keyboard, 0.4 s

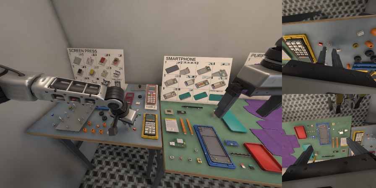R 269 189 171, 0 100 0, -100 0 -3, 110. L -65 399 285, 11 97 22, -91 1 41, 19. Base. Camera 439, 0 60 80, 100 0 0

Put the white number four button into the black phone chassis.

L> a1 f5
